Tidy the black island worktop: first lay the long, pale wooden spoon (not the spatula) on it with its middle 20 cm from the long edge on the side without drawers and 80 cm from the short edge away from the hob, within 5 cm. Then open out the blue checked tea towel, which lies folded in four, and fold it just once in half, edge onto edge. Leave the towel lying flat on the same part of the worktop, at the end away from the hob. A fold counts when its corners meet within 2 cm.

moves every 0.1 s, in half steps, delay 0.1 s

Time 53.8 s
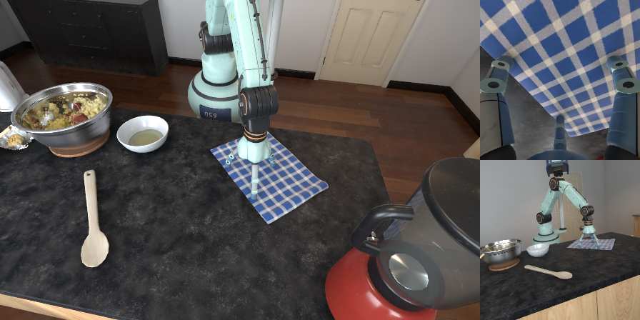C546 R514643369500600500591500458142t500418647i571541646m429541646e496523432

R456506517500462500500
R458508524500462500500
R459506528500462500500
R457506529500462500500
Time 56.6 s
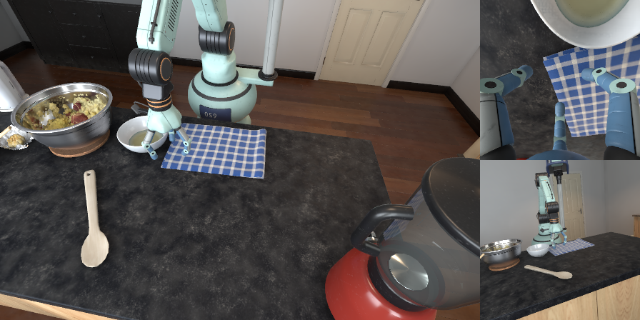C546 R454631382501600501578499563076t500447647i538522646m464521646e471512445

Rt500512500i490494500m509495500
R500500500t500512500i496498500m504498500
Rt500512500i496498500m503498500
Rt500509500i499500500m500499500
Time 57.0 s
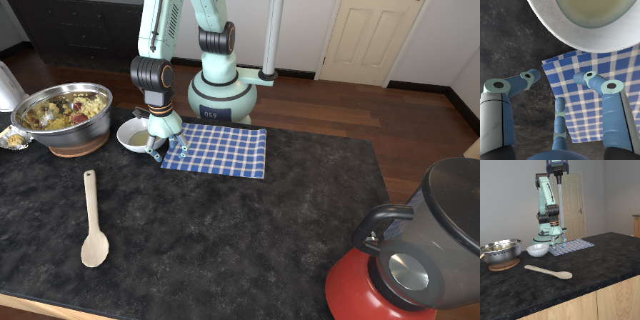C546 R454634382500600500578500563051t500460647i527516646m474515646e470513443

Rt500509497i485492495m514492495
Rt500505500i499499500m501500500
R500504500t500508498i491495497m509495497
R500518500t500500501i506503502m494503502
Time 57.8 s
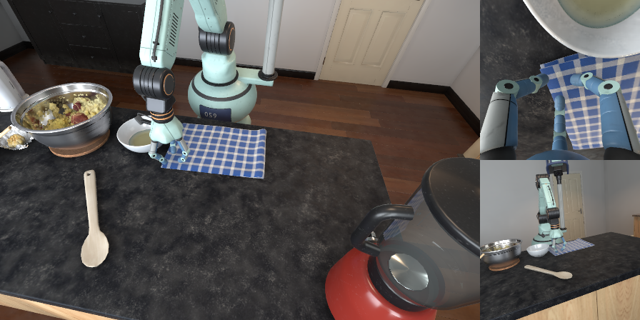C546 R454640382500600501578499562039t500471646i524514646m476513646e470516440

hold
hold
R500502500
hold
Ri501500501
R500502500
R500504500
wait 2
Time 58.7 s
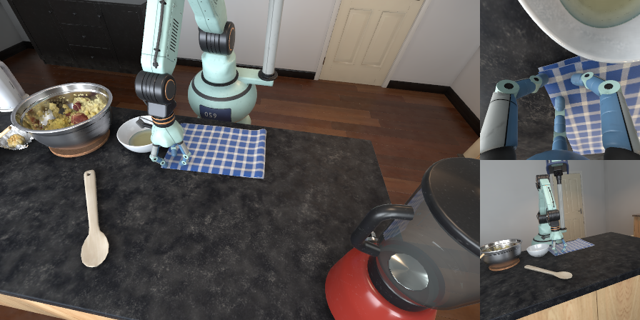C546 R454643382500600500578500562040t500471647i524514646m476514646e469517439

Rt500511500i491495500m509495500
Rt500509497i489494496m511494496
Rt500519492i477487488m523487488
Rt500525487i469482479m531482479
R500500500t500521490i475485484m524486484
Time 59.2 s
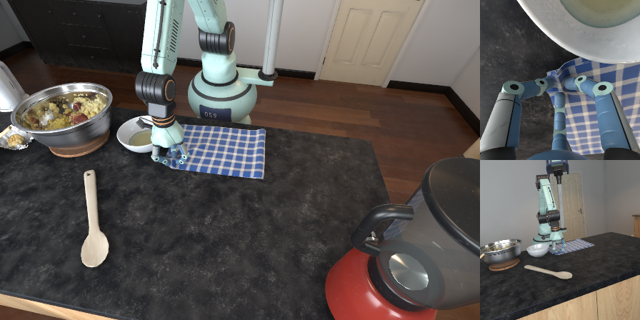C546 R454643382500600500578500562007t500486642i510505640m491505640e469517439

Rt500516492i481489488m518490488
Rt500516491i481490488m519490488
Rt500516492i482490489m518490489
Rt500514493i483491490m517491490
R500498500t500513493i485492491m515492491
R500492500t500512494i486493492m514493492
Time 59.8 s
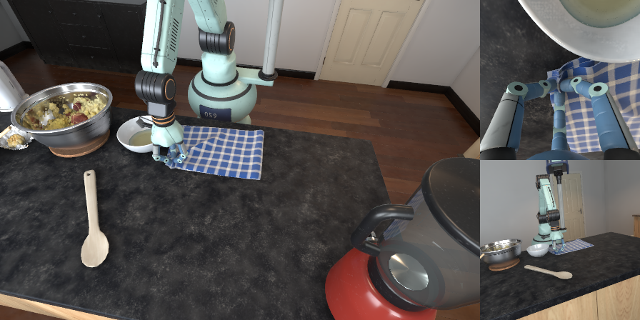C546 R454642382500600500578500562005t500487644i509504641m491504642e469516439

R500492500t500510495i489495494m511495494
Rt500508496i491496496m509496495
Rt500506497i493497497m507497496
R499500498t500504499i495498499m505498498
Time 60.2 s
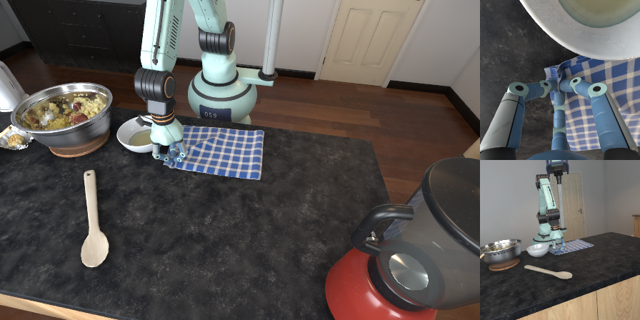C546 R454641382500600500578500562005t500488643i508504642m492504642e469516440

Rt500503499i496499499m504499499
Rt500502500i497499500m503499500
R500500500t500508496i491495495m510495495
Rt500517491i481489487m520489486
Rt500520488i477487482m524487481
Rt500520488i477487482
Rt500520488i477487482
hold
Rm524487481
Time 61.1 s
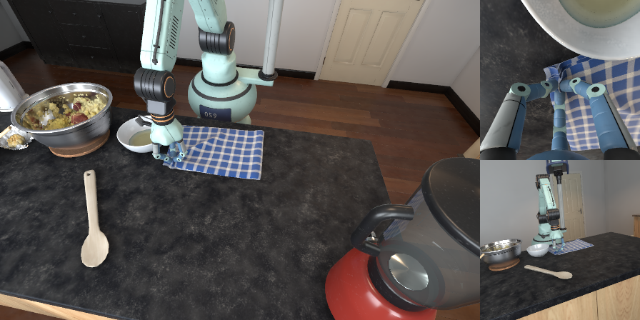C546 R454641381500600500578500562003t500489644i507504643m492504643e469516440

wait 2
R500498500t500517490i480488485m521488484
R500496500t500504496i494496495m507496494
R500496500t500488501i511506502m490506502
Rt500483502i517510503m483510503
Rt500481503i519512504m481512504
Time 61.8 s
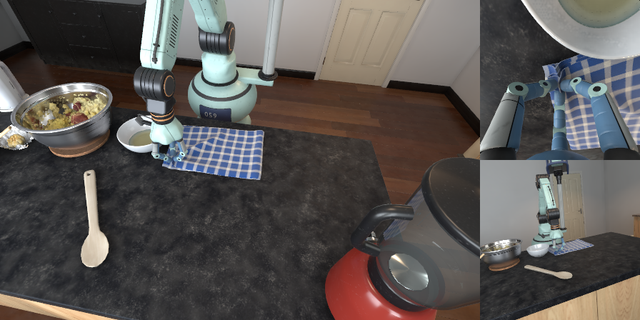C546 R454640382500600500578500562018t500480645i514508644m486508644e470515440

Rt500490502i512508503m488507503
Rt500497501i505503501m496503501
Rt500501500
Ri499499500
hold
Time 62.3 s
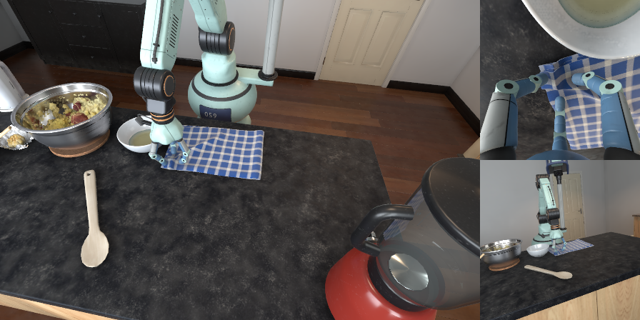C546 R454640381500600500578500562042t500471647i525514646m475515647e470515440

hold
Rt500505500i496498500m505497500
Ri496498500
Rt500505500i496498500
Rt500505500i496498500m505497500
Rt500505500i496498500m505497500
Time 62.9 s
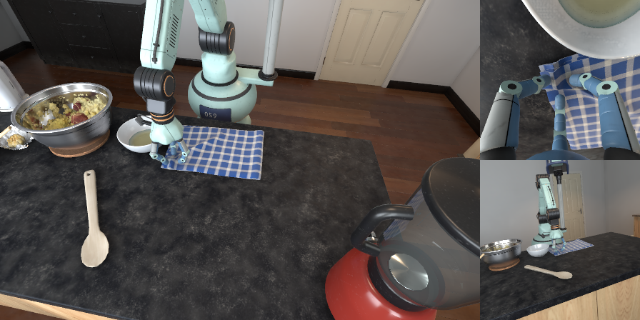C546 R454640382500600500578500562032t500476647i521512646m479512647e470515440

Rt500505500i496498500m505497500
Rt500505500i496497500m505497500
Rt500505500i496497500m505497500
Rt500505500i496497500m505497500
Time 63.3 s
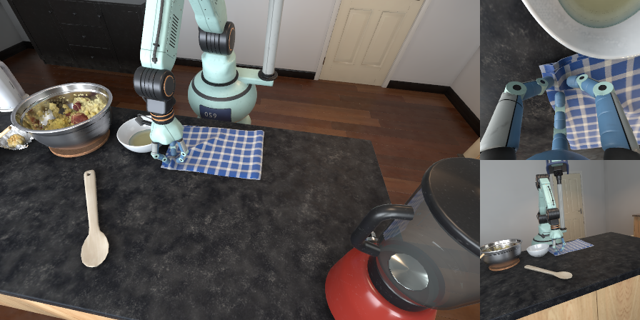C546 R454640381500600500578500562022t500482647i517510646m484509647e470515440

Rt500505500i496498500m505497500
Rt500505500i496498500m505497500
Rt500505500i496498500m505497499
Rt500505500i496498500m505497499
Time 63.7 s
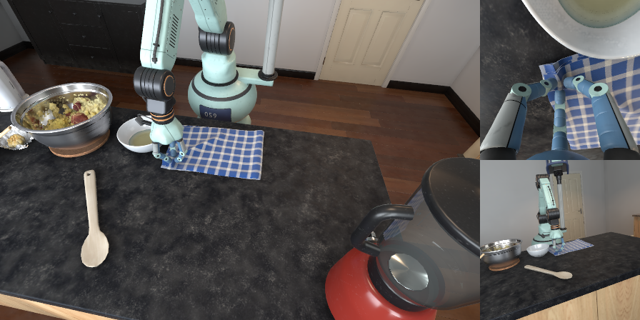C546 R454640381500600500578500562009t500488647i512507647m490506647e470515440

Rt500505500i496497500m505497499
Rt500506500i495497500m505497500
Rt500507499i495497499m506496499
Rt500504499i494496499m503498499
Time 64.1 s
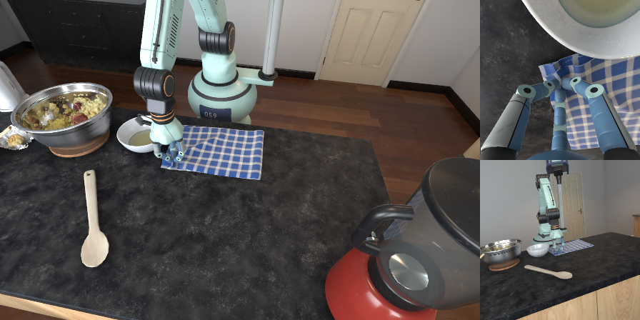C546 R454640381500600500578500562004t500491648i510506648m492505649e470515440

Rt500503498i493496499
Rt500506497i496497498m505496497
Rt500515492i485491489m518489489
Rt500524486i474485479m528483478
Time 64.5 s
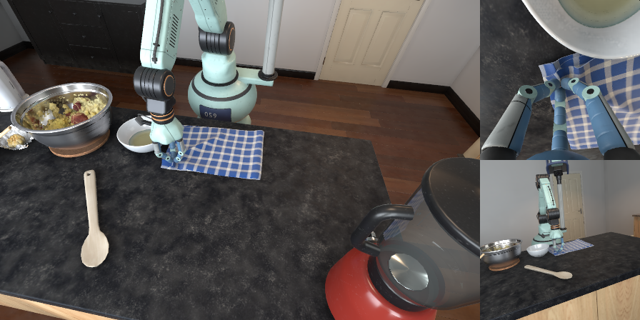C546 R454640381500600500578500562002t500492648i509505648m492505649e470515440

Rt500530480i467481470m535479469
Ri468481471
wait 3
R503478501
R507452500500504500500
R512432499500506500500
